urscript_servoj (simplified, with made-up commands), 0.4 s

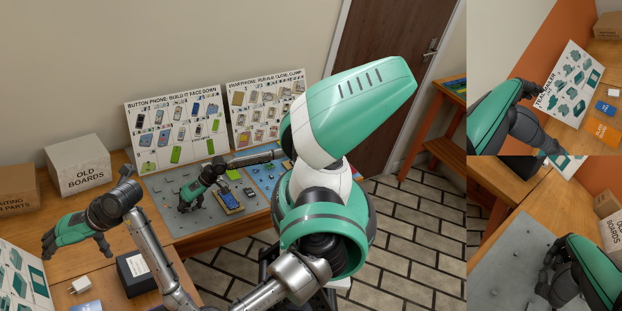R joints -19 43 -6 103 -127 41 154, 366 -294 828, 3 -1 -100, 85 52 2, 4, tips 17 33 106, 18 61 108, 6 43 74, -10 41 66, -21 39 59. L joints 63 41 -23 99 48 -106 25, 530 277 1293, 0 0 -100, -100 0 0, 96, tips 15 12 123, 21 -106 124, 4 -106 125, -13 -107 122, -28 -104 102. Torso joints 406. Base. Camera 237 854 2098, 0 -76 -64, -99 -9 11
right: servoj([-0.3236, 0.7451, -0.1098, 1.8050, -2.2224, 0.7155, 2.6880])
right: rq_move(244)
right: set_thumb([0.017, 0.033, 0.106])
right: set_index([0.018, 0.061, 0.108])
right: set_middle([0.006, 0.043, 0.074])
right: set_ring([-0.010, 0.041, 0.066])
right: set_little([-0.021, 0.039, 0.059])
left: servoj([1.1005, 0.7189, -0.4035, 1.7349, 0.8390, -1.8464, 0.4279])
left: rq_move(0)
left: set_thumb([0.015, 0.012, 0.123])
left: set_index([0.021, -0.106, 0.124])
left: set_middle([0.004, -0.106, 0.125])
left: set_ring([-0.013, -0.107, 0.122])
left: set_little([-0.028, -0.104, 0.102])
set_torso([0.406])
set_base([0.000, 0.000, 0.0000])

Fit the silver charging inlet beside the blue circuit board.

right: servoj([-0.3218, 0.7433, -0.1114, 1.8004, -2.2213, 0.7135, 2.6846])
right: rq_move(253)
right: set_thumb([0.017, 0.036, 0.106])
right: set_index([0.018, 0.057, 0.108])
right: set_middle([0.006, 0.043, 0.075])
right: set_little([-0.021, 0.039, 0.060])
set_base([0.000, 0.000, 0.0001])
